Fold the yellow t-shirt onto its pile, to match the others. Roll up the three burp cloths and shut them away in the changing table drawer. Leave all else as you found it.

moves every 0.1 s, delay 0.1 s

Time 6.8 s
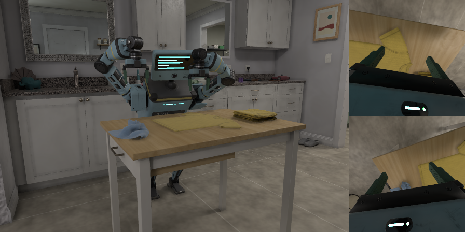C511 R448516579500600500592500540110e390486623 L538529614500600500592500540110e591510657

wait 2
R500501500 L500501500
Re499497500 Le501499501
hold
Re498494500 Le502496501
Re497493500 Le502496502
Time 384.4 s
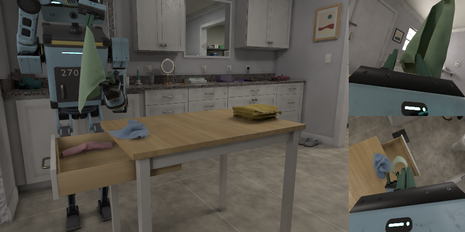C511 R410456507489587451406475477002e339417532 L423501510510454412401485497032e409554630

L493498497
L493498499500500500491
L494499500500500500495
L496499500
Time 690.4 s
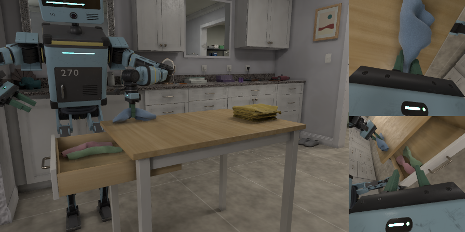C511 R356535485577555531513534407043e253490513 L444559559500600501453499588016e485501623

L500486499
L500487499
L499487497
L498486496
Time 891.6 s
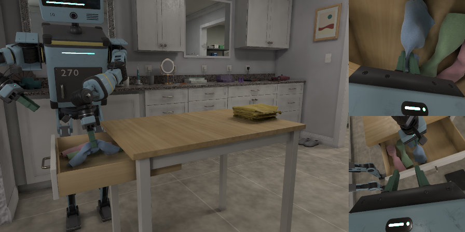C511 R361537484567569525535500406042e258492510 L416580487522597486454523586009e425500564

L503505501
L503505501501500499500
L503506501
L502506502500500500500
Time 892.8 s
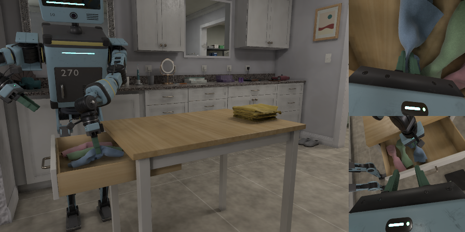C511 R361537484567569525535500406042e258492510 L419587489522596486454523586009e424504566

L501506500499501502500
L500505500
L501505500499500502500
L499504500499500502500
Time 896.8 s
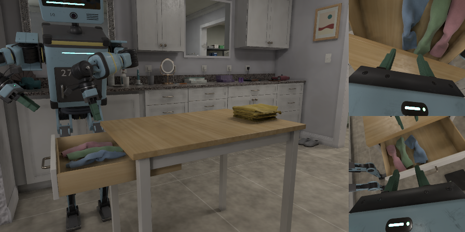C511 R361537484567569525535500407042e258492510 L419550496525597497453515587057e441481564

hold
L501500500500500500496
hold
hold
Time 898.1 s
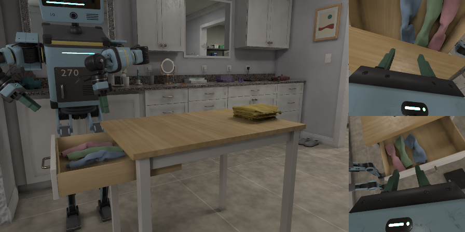C511 R363537484565572525536500407043e261492509 L427543505512599495453510588061e459478574

R504501500499500502500 L520488518499500507500
R504501500499500502500 L520488519499501507500
R505500500499499503504 L519489519499501507500
R506501499498499503500 L519491519499501507500
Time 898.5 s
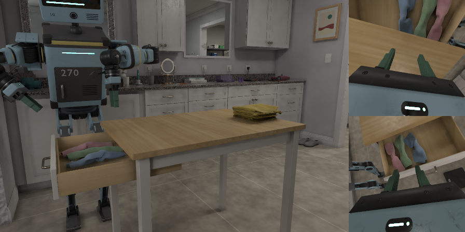C511 R365537484563574524537500407047e263491508 L436538513502600493453507588061e471477585

R509503499498500504500 L520492519499500508504e523497527
R512504499497500505500 L519493519499500507500
R515505498496499505505e518495492 L518494519499501506500
R517506498496499506500e521495491 L517496519499501506500
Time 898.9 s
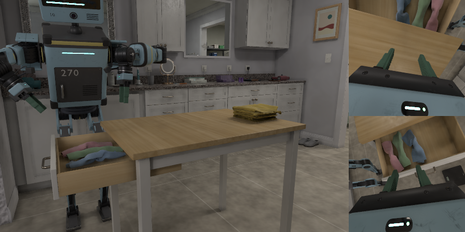C511 R370539483557579521538498407052e269491505 L444535521491599490453504588065e480476597

R519507498496499507500 L518497520498500507500
R520510499495499508500 L518499522498500507500
R522509498494499508505 L519497522498500506500
R521511498495499509500 L519497524498500506500
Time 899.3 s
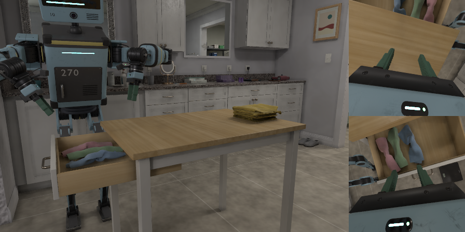C511 R379543483547586516540496408057e281490502 L452534531482598487453503588065e487478611

R521510497495499508500 L518497524498500506500
R520511497495499508500 L519498525498500506500
R519511497495499508505 L519498524498500507505
R517511498495499507500 L518499524498500506500
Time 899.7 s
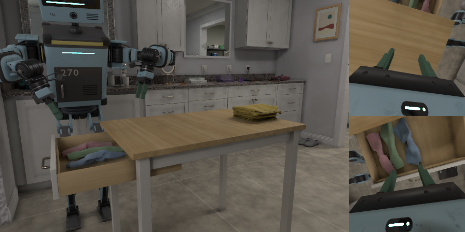C511 R389548482535593510542494410062e295490500 L461532543472594483453501588070e491479626

R515511498495499506500 L517498523498500506497
R512511497496499506500 L516498523499500506500
R511512497497499505503 L515498523499500505500
R511514498497499505500 L515498521498500505500
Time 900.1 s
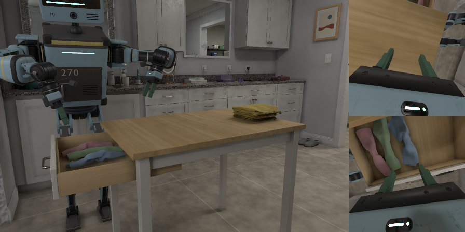C511 R393552481528596505544492410065e305490500 L467531552465592481452500588067e492479639

R510517498497499505500 L514499519498500505500
R510518498497499505500 L513499517499500505500
R509519498497499505500e521502504 L511499515499500504503
R509519498497499504500 L508499512499500503500
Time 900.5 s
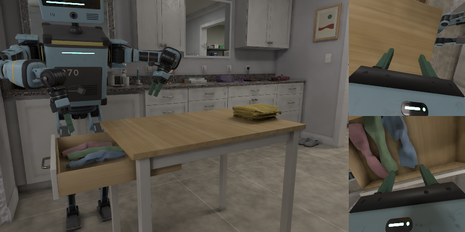C511 R398561480520598502546492412065e315492502 L473531560459589479452499588070e492479648

R508518497497500504504 L506500509499500503500
R507519498497500504500 L503500505
R506519498497499503500
R505518498498499503500
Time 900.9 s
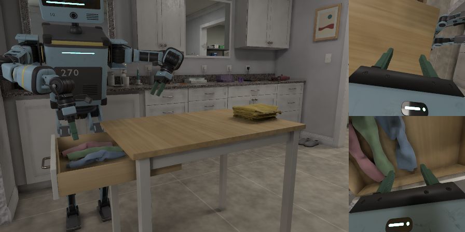C511 R401569479515599498547491412069e322495505 L474531562456587478453499588070e492478651

R504517498498500503500 L500500500
R503517499499500502500
R502517499500500502504
R502516498500500502500
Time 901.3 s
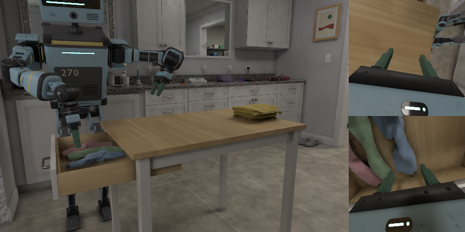C511 R402576478511599497548492413071e328499508 L474531562456587478452499588070e492478651

R502516499499500502500
R501514499499500501497
R501510499500500501500
hold
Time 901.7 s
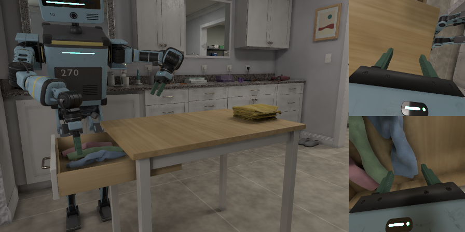C511 R403582478508600496548492413070e333502511 L474531562456587478452499588070e492478651

R501502501
hold
hold
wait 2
R499503499
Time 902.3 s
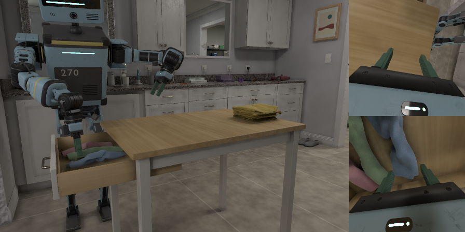C511 R403583478508600496548493413070e333502512 L474531562456587478452499588070e492478651

R499506499
R500508500
R499509499
R499510499
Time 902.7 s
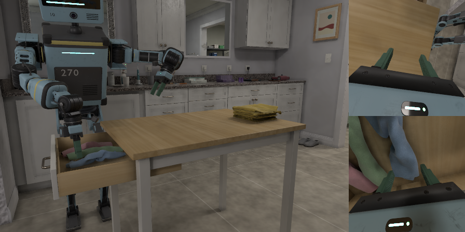C511 R403586477508600496548493413070e334504513 L474531562456587478452499588070e492478651

R500511499
R500510499
R499509499
R499508499
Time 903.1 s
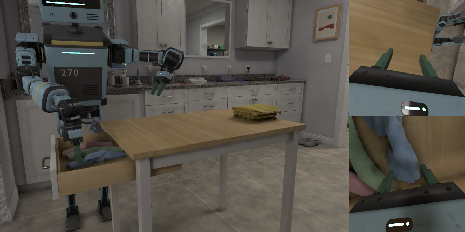C511 R402590477508600496548493413070e337506516 L474531562456587478452499588070e492478651

R500508499
R500506499
R500504500500500500497
R500502500500500500496
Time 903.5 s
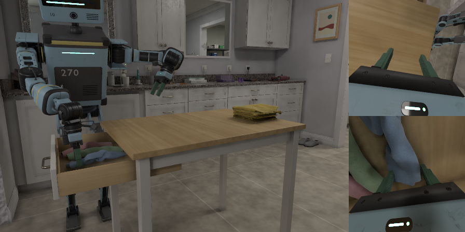C511 R402593477508600496548493413067e339507517 L474531562456587478452499588070e492478651

R500501500500500500497
hold
R499501500501500501497
hold
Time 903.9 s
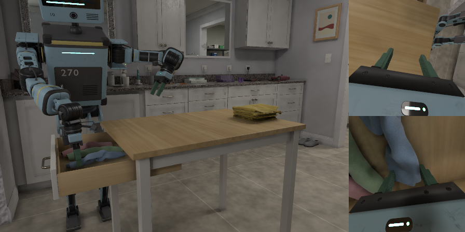C511 R402593477508600497548494412061e340508518 L474531562456587478452499588070e492478651

R500500500501500500497
R500500500
R500500500501500501497
hold
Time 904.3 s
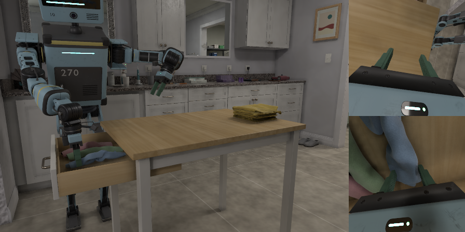C511 R402593477507600499548496412055e341507519 L474531562456587478452499588070e492478651

R501500501500500500497
hold
R499501500501500500497
hold
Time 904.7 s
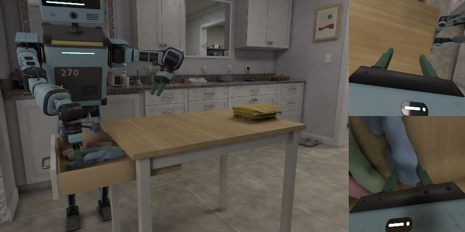C511 R402594477507600499548496412049e342507520 L474531562456587478452499588070e492478651

R500500500500500500497
R500500500
R500500500500500500497
hold
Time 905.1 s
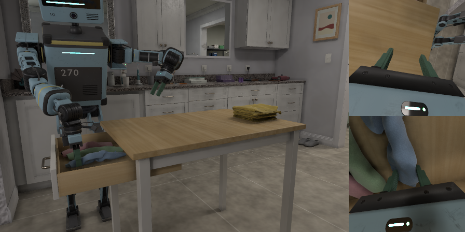C511 R402594477507600499548496412043e342508520 L474531562456587478452499588070e492478651

R500500500500500500497
hold
R500500500500500500497
hold
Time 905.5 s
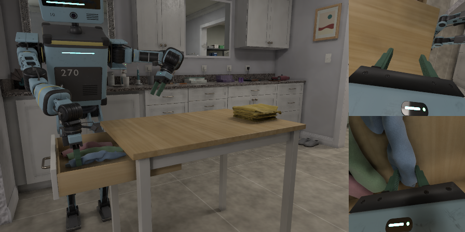C511 R402594477507600499548496412038e342508520 L474531562456587478452499588070e492478651

R500500500500500500497
hold
R500500500500500500497
hold
